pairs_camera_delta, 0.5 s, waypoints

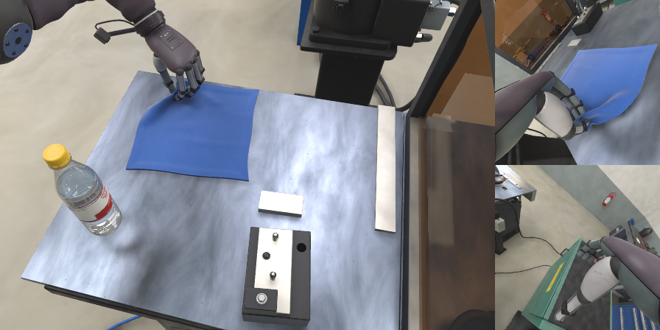R -173 556 -159, 2 56 83, 97 18 -15, 114, tips 15 -24 137, 21 109 141, 4 109 141, -13 110 136, -28 111 118. L -149 -155 857, 6 58 81, -78 -48 40, 2, tips 15 -21 139, 20 -38 139, 4 -39 139, -13 -42 136, -27 -45 121. Camera 639, -2 -56 -83

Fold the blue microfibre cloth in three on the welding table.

R: position x=+0 y=+0 z=+0 rotation rx=+0.1 ry=+0.0 rz=+0.0 | L: position x=+4 y=-5 z=-22 rotation rx=+0.4 ry=-2.5 rz=-0.9 grip=-2 thumb thumb_x=+1 thumb_y=-12 thumb_z=-2 index index_x=-1 index_y=+5 index_z=-3 middle middle_x=+0 middle_y=+1 middle_z=-1 ring ring_x=+0 ring_y=+0 ring_z=+0 little little_x=+0 little_y=+0 little_z=+0
